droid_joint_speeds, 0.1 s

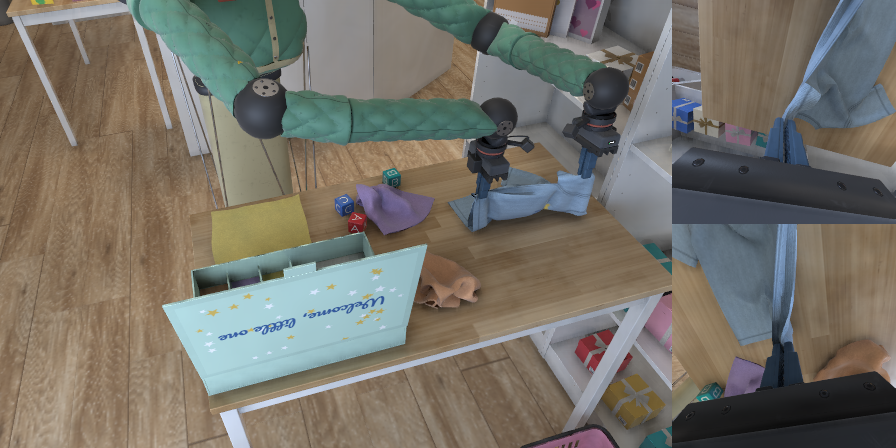R joints 75 -10 -96 67 -103 81 -3, 724 368 123, 0 0 -100, 99 -16 0, 4. L joints 35 52 -25 86 58 -95 -87, 815 589 169, 11 -3 -99, -98 16 -11, 4. Torso joints 836. Base. Camera 1492 -335 962, -67 28 -68, 42 91 -4

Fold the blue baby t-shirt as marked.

[-0.08, -0.07, -0.04, -0.34, -0.01, -0.11, -0.24, 1.00, 0.22, -0.24, -0.20, -0.46, -0.17, 0.00, -0.17, 0.94, 0.000, 0.000, 0.000, 0.00]
